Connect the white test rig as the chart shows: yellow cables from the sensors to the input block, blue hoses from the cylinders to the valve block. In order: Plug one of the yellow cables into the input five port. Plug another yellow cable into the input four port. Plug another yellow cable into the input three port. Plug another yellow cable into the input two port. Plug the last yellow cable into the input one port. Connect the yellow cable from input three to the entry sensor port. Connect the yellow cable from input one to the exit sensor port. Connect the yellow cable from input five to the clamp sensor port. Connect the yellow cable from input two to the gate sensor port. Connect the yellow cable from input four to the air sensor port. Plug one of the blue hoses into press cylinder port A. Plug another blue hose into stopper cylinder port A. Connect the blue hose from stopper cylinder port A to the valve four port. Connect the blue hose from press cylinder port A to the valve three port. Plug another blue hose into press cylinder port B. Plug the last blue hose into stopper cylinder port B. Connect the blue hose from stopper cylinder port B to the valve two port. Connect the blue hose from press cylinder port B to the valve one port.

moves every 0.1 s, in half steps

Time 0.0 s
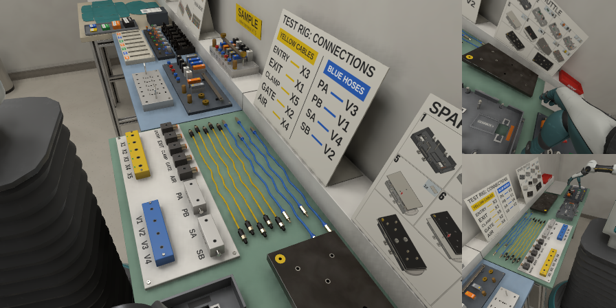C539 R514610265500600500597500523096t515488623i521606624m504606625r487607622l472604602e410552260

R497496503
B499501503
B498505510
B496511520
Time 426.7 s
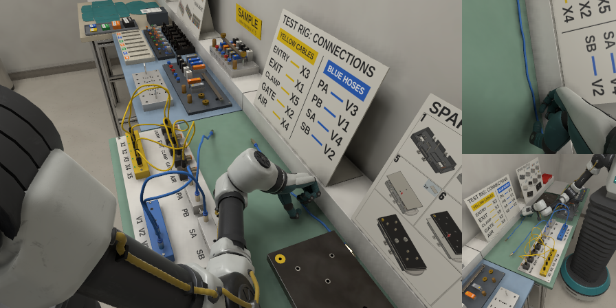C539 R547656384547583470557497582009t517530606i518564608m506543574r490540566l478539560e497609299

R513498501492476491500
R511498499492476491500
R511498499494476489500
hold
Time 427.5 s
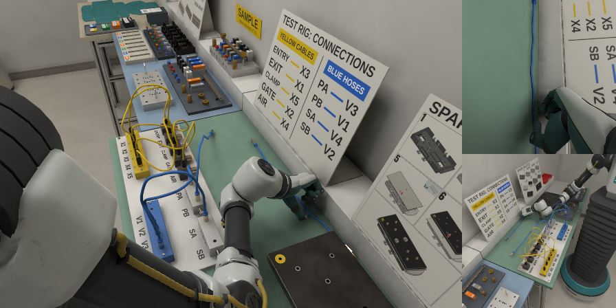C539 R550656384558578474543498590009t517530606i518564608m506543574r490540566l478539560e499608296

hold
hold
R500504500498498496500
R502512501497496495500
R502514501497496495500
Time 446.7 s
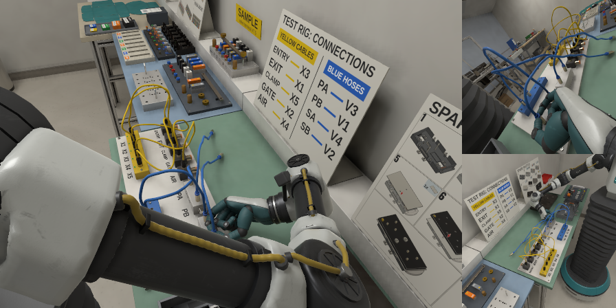C539 R491643356430541442440510580000t518536606i519557610m507545562r490544556l478542551e522588296

R504502501t503522486i505477481
hold
hold
R503502500
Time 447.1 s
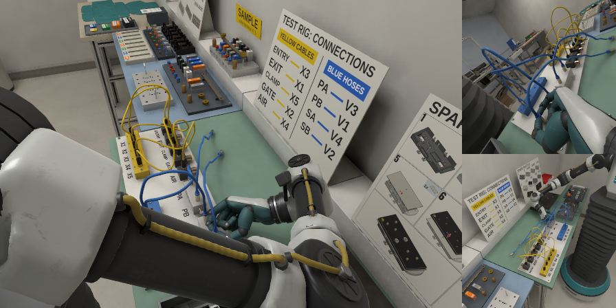C539 R491643356430541442440510580000t517536606i519557610m507545562r490544556l478542551e522588296

R503504500502500501500t504524484i506475478
R501506498503500503500
R501510498506500502500i506475477
R501510498
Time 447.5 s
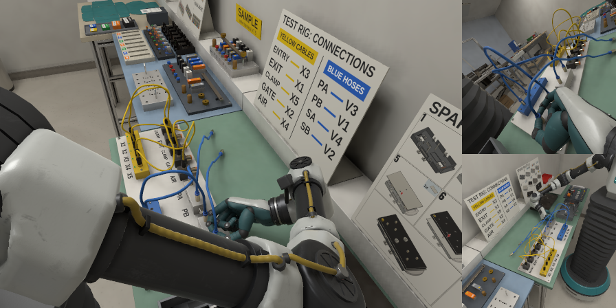C539 R492644356429541443440506580000t517536606i519557610m507545562r490544556l478542551e522589297

R503512497504500501500
R503516497503502503500
R503518497503502503500
R505518497502500501500t503525483i505475479
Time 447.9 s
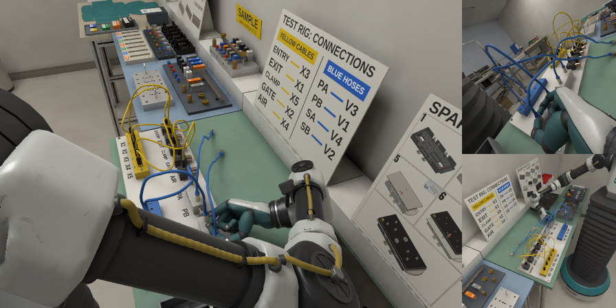C539 R491645356428541444440503580000t519536606i519557609m507545562r490544556l478542551e521590297

R505516497502500501500
R505512497
hold
hold
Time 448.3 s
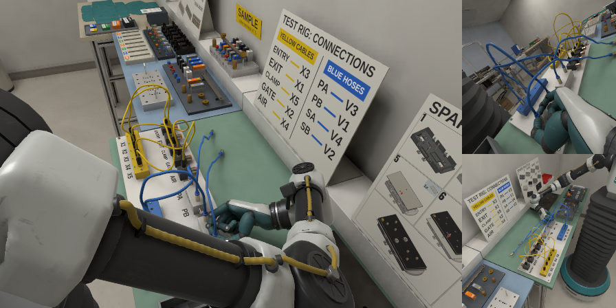C539 R491646356427541445440501580000t519536606i519557609m507545562r490544556l478542551e520591298

R501508498t501514493i502485491
R500502500t500499500i500499500
R499498502t500498500i500502500
R496492502t500496500i500504500
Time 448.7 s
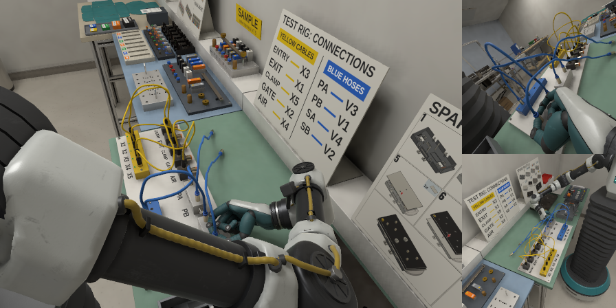C539 R492646356427541445440502580002t519535606i519559610m507545562r490544556l478542551e520590297

R496490502t499492500i499508498m500499503r500499502l500500501
R502488504t499495501i499506498m500499507r500498506l500500503
R521480518t499498501i499503499m500498507r500499504l501499503
R540464533498502499500t499501500m500500506r500497504l501498505
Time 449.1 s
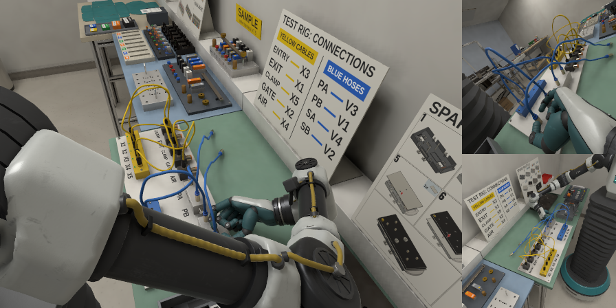C539 R494643358427541445440502580009t519529607i518565608m507543569r490542561l478541554e521590298

R554440542497506500500i499499500m500500505r500498503l501499503
R551418542496508502500r500498503l500500503
R537394540497502503500r500500502l500500502
R521382537499494504500m500500501r500500502
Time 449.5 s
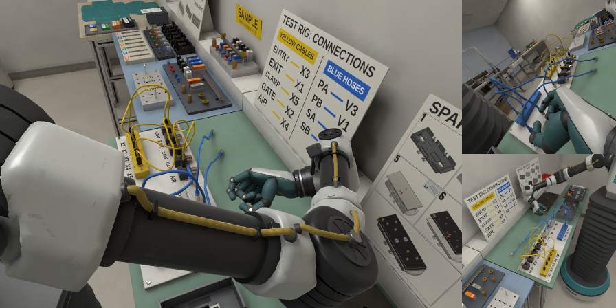C539 R503627366425539446442503582008t518530606i517564608m507543573r490540564l478540558e525582304

R520374538502492501500
R527380539503494497500l501500501
R531388538r500501501
R531400535501498498500l500499501
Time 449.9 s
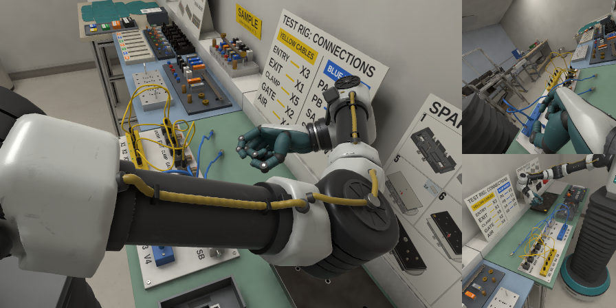C539 R509605374428541444439503579008t518530606i517564608m507543574r490540566l479540559e529573309

R523418528500500500500
R518434521502502501500
R509460511
R503480503500502500500
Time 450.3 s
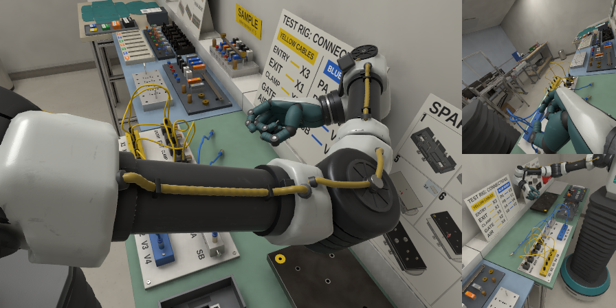C539 R513594378428541444440502580008t518530606i517564608m507543574r490540566l478539560e530569313

hold
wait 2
R496498499
hold
R494498498
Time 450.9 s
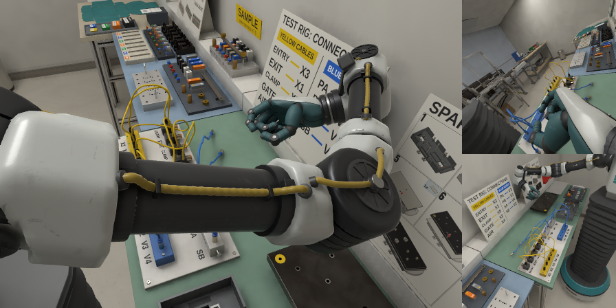C539 R513594378427541445440502580008t518530606i517564608m507543574r490540566l478539560e530569313

hold
hold
hold
B501501499
B504505496
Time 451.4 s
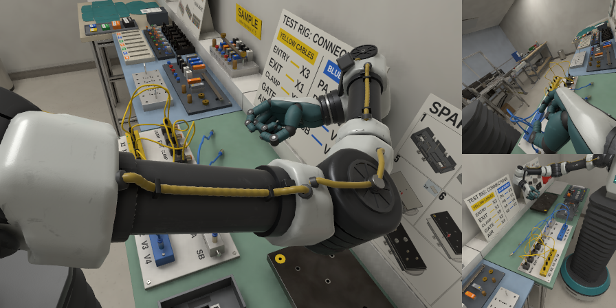C539 R513594377427541445440502580008t518530606i517564608m507543574r490540566l478539560e530568313

B509510491
R493496502 B514515486
B518520481
B522526476
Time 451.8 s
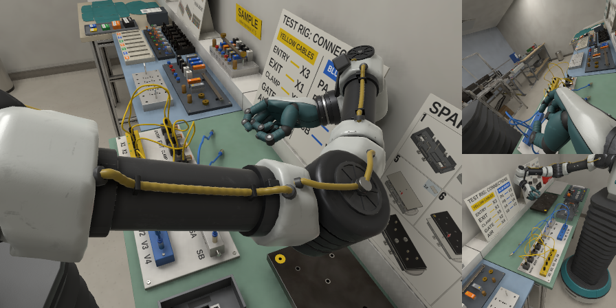C539 R510594378425541447443502582008t518530606i517564608m507543574r490540566l478539560e525568313

B527531471
B532534467
B535538464
B538542460
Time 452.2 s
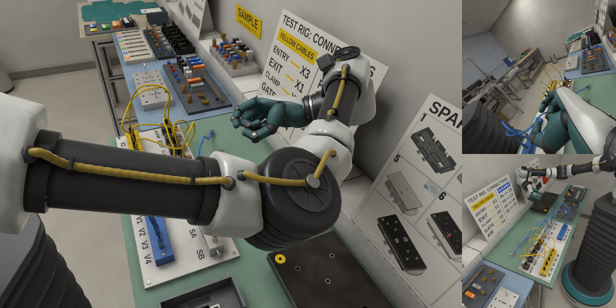C539 R503594381421541455451502587008t518530606i517564608m507543574r490540566l478539560e513568315

B542545457
B545547454
B547550452
B550553449
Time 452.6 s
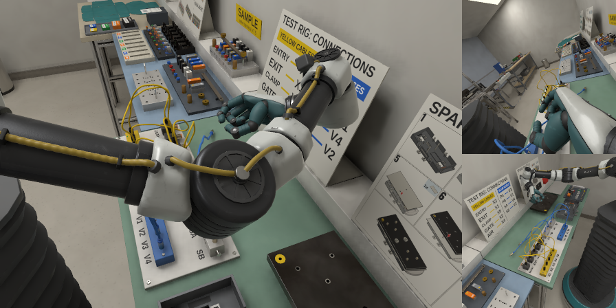C539 R495594386415541465463502593008t518530606i517564608m507543574r490540566l478539560e496569319

B551554448
B552555447
B551554447
B552554447
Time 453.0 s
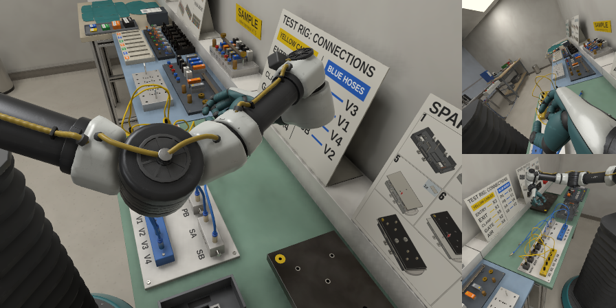C539 R486594393411541479478502597008t518530606i517564608m507543574r490540566l478539560e476569327

B551554448
B551554449
B549552450
B547550451
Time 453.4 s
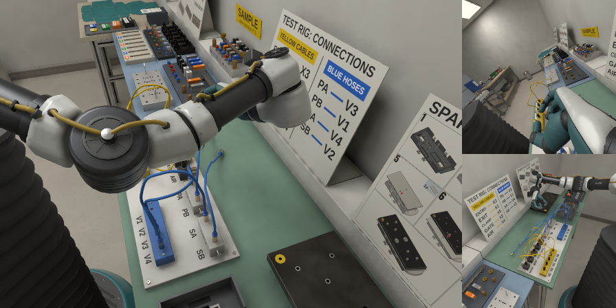C539 R478594401409541492493502600008t518530606i517564608m507543574r490540566l478539560e459569338

B544547454
B542544458
B538541461
B535538464
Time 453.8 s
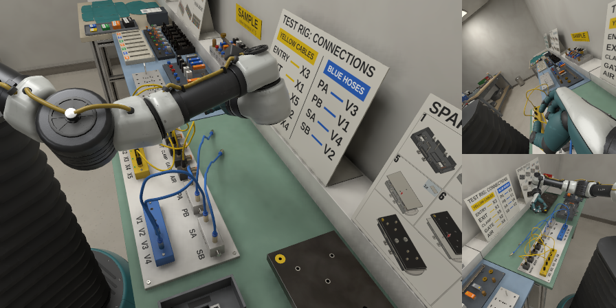C539 R473594409409541504505503600008t518530606i517564608m507543574r490540566l478539560e446569348

B531534467
B527529472
B522525476
B518520481
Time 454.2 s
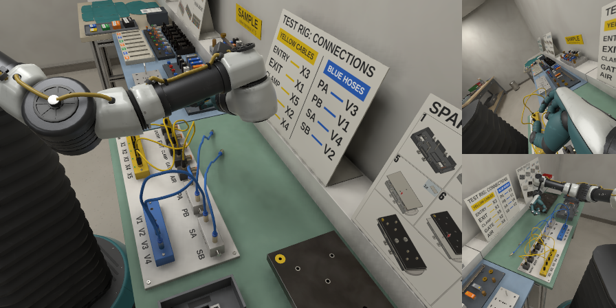C539 R470594415409541512514503599008t518530606i517564608m507543574r490540566l478539560e438569356

B513515486
B508509491
B503504496
hold
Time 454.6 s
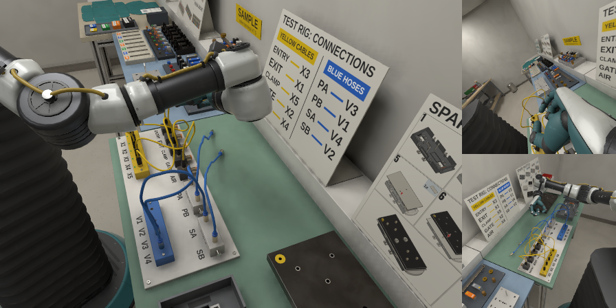C539 R469594417410541514517503599008t518530606i517564608m507543574r490540566l478539560e435569359

hold
hold
hold
R504512514486506495500
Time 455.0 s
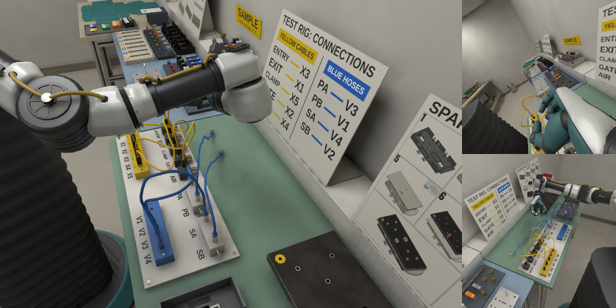C539 R469594416410541514517502599008t518530606i517564608m507543574r490540566l478539560e435569359

R516530522471512488500
R526548531456518480500
R534556537450522475500
R537562543448526471500
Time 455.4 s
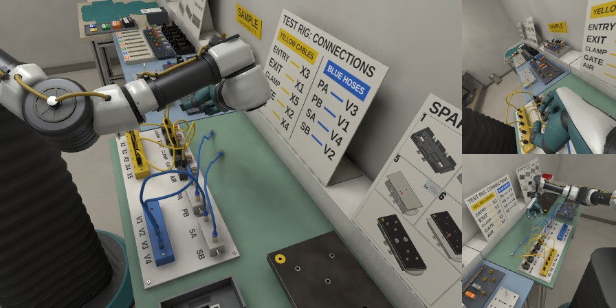C539 R474603421416553512528524593008t518530606i517564608m507543574r490540566l478539560e435572362

R537566543448528468500
R537566543450530467500
R535562542454532465500
R538552541459534462500
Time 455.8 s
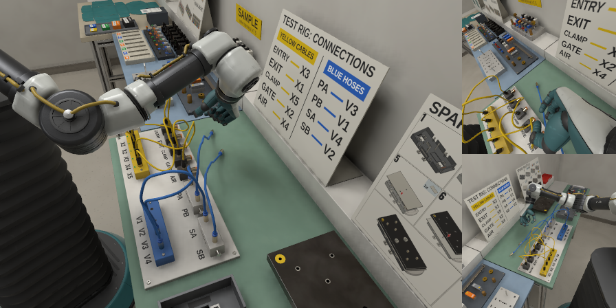C539 R483617429431572506552544573008t518530606i517564608m507543574r490541566l478539560e433581370

R540546540463536460500
R538544539469536460500
R531546535473536461500
R520548528479532463500
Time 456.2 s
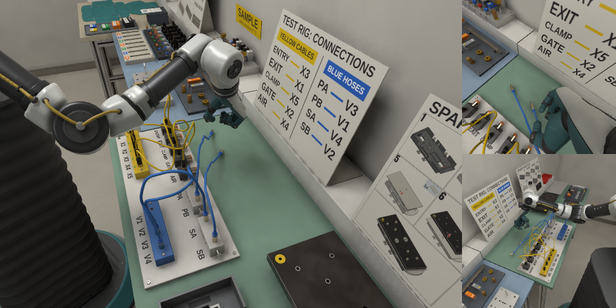C539 R491627436452588503578541548008t518530606i517564608m507543574r490541566l478539560e428592381

R508548521481528467500
R502540515485522471500
R498530511489518477500
R498520509492512482500
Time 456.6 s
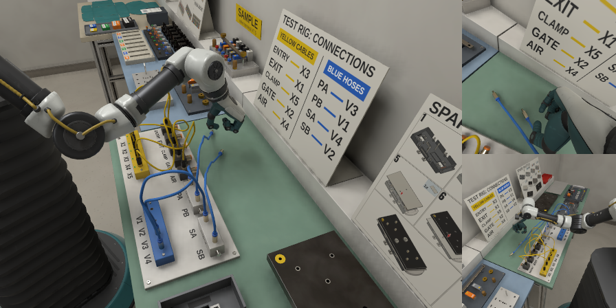C539 R494636439470595500591528531008t518530606i517564608m507543574r490541566l478539560e420601388

R498512506495508488500
hold
R497500500
R497498500498500499500
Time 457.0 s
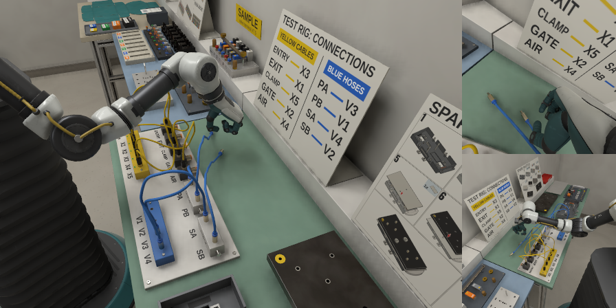C539 R494638440475597499593524527008t518530606i517564608m507543574r490541566l478539560e418603390

hold
hold
hold
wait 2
R498494499
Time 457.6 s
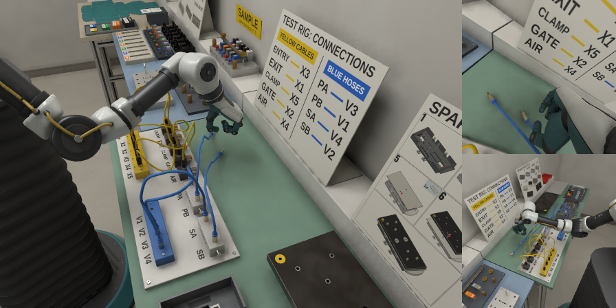C539 R494638440476597498593524526008t518530606i517564608m507543574r490541566l478539560e417603390

hold
hold
hold
R505504497498510499500
R512512495494520498500
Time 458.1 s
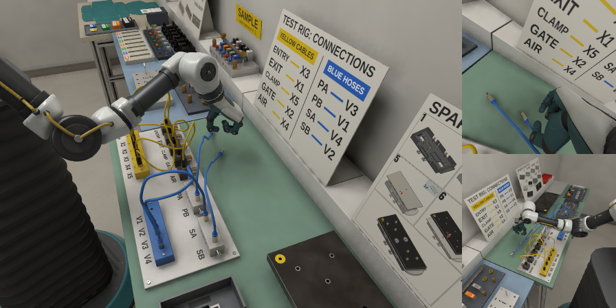C539 R494638440476597498594524525008t518530606i517564608m507543574r490541566l478539560e418603390

R517518493493526496500
R515518495493526496500
R517518493493528496500
R515520495493528496500
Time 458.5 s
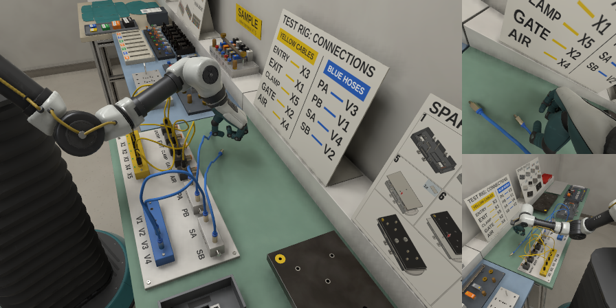C539 R498642438477597498597523507008t518530606i517564608m507543574r490541566l478539560e417604396

R508530497493526496500
R500538500493524496500
R492544501495516496500
R487540502
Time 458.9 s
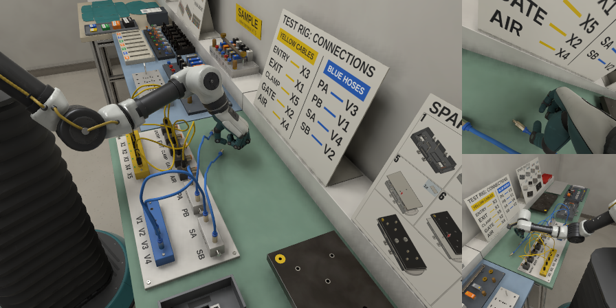C539 R499649438479598497597521490008t518530606i517564608m507543574r490541566l478539560e415605402

R479534500498502499500
R470530503
R472520505
R478516504
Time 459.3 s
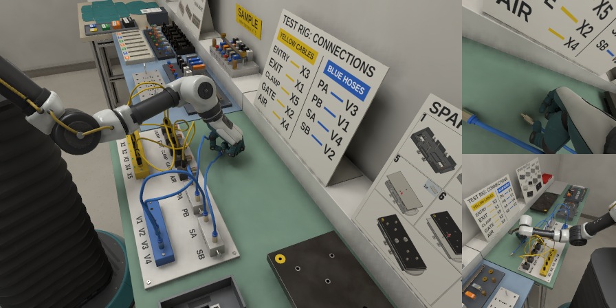C539 R495656438479598497597520489008t518530606i517564608m507543574r490541566l478539560e411608402

R483512501
R489508501
R494502500
hold
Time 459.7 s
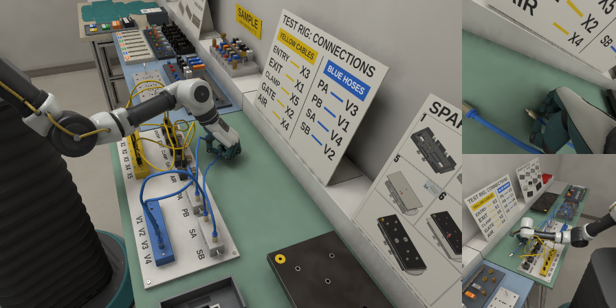C539 R493658439479598497597520489008t518530606i517564608m507543574r490541566l478539560e409609401

R497498500
hold
hold
hold
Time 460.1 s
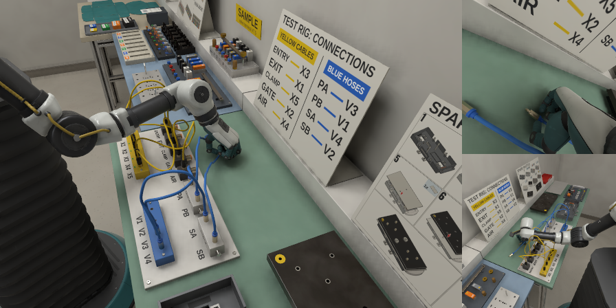C539 R493658439479598497597520489008t518530606i517564608m507543574r490541566l478539560e409609401

R496496502500506500500t500504500i501495500
R496496502500510500500t500505500
Ri501495500
R496496502500504500500i501495500
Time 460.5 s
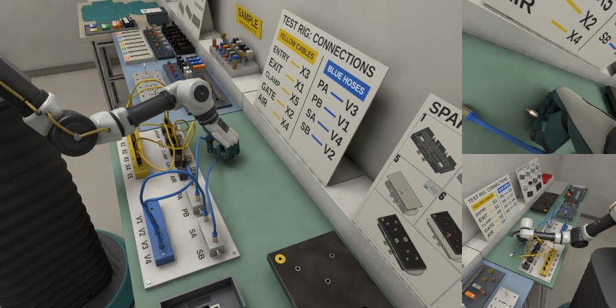C539 R493658439479598498597521485002t518534606i518560608m507543574r490541566l478539560e409609402

Rt499500500i500497499
Rt500505496i501492495m500500499r500500499l501500499
Rt502515491i503484490m500500497r500500497l501500497
Rt503522487i505480486
